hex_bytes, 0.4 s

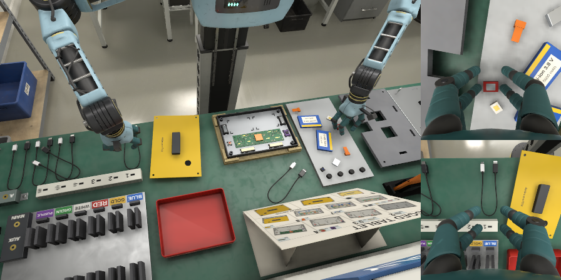R -235 690 397, -6 97 24, 98 0 21, 31, tips 19 -24 131, 19 24 131, -19 24 131, -19 -24 131. L 559 797 548, 9 97 -24, -93 0 -37, 34, tips 19 25 131, 19 -25 131, -19 -25 131, -19 25 131. Base. Camera 1631, 4 86 51, 100 -5 0

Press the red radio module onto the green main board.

800800800800800800B81800800800800800800800800800800800800800800800800800800C9D8007BD7FF80083F8018008498028007BB7FF800800800
